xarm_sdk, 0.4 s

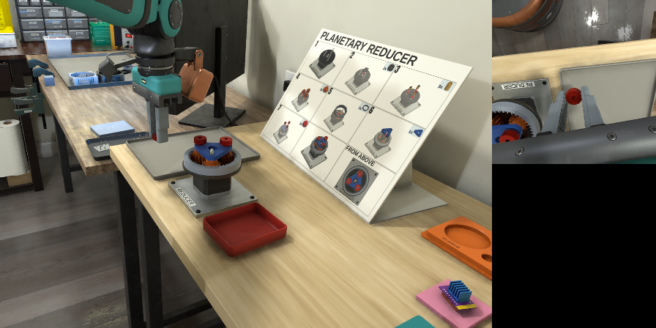R 419 372 88, 0 0 -100, -24 97 0, 22. Camera 255 -378 394, 39 81 -43, 91 -41 5
arm.set_servo_cartesian([419.0, 371.8, 88.2, -179.9, 0.0, -166.3])
arm.set_gripper_position(166)

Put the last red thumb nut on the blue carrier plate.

arm.set_servo_cartesian([443.4, 316.5, 135.1, -179.9, -0.2, -145.9])
arm.set_gripper_position(3)
